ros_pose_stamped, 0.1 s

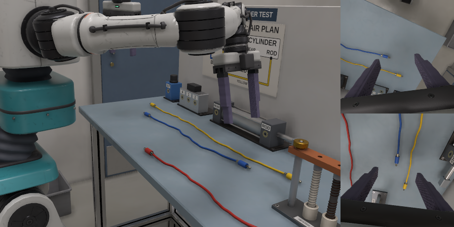R 455 -419 138, -2 -24 -97, 100 -8 0, 88. L 392 88 255, 4 6 -100, -39 92 4, 80. Base. Camera -211 -951 404, 59 75 -30, 79 -62 3
right_pose: {position: {x: 0.4554, y: -0.4186, z: 0.1379}, orientation: {x: 0.729, y: 0.674, z: -0.089, w: 0.084}}
right_gripper: {position: 0.0884}
left_pose: {position: {x: 0.3918, y: 0.0878, z: 0.2550}, orientation: {x: -0.198, y: 0.980, z: 0.026, w: 0.025}}
left_gripper: {position: 0.0798}
base: {forward: 0.0000, left: 0.0000, turn_left: 0.000}

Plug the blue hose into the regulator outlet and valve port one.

right_pose: {position: {x: 0.4550, y: -0.4208, z: 0.1339}, orientation: {x: 0.728, y: 0.674, z: -0.089, w: 0.083}}
right_gripper: {position: 0.0484}
left_pose: {position: {x: 0.4041, y: 0.0834, z: 0.2329}, orientation: {x: -0.278, y: 0.959, z: 0.033, w: 0.036}}
left_gripper: {position: 0.0398}
